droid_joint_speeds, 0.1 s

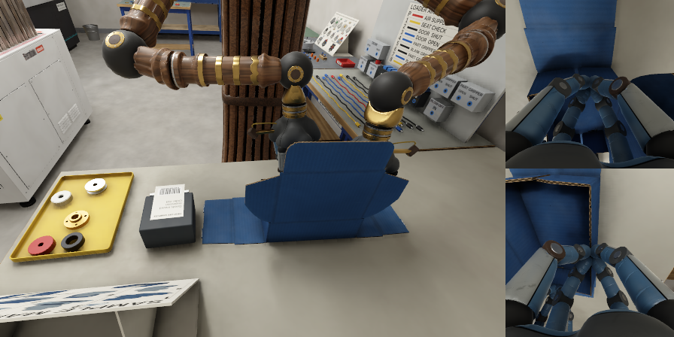R joints 35 56 -100 111 46 -86 -56, 573 16 92, 18 12 -98, -70 71 -4, 7, tips 0 -11 177, 11 3 181, 0 15 179, -10 2 175. L joints 45 72 -108 103 58 -73 -68, 667 165 83, 18 0 -98, 70 71 12, 1, tips 0 10 180, 11 0 181, -1 -11 179, -12 1 181. Torso joints 500. Base. Camera 1075 -182 549, -76 12 -64, 10 99 6

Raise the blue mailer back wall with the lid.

[0.00, 0.00, 0.00, 0.00, 0.00, 0.00, 0.00, 1.00, 0.000, 0.000, 0.000, 0.000, 0.000, 0.000, 0.000, 0.000, 0.000, 0.000, 0.000, 0.000, -0.15, -0.02, 0.12, -0.34, 0.58, -0.21, -0.34, 1.00, 0.000, 0.000, 0.000, 0.000, 0.000, 0.000, 0.000, 0.000, 0.000, 0.000, 0.000, 0.000, 0.000, 0.000, 0.000, 0.00]
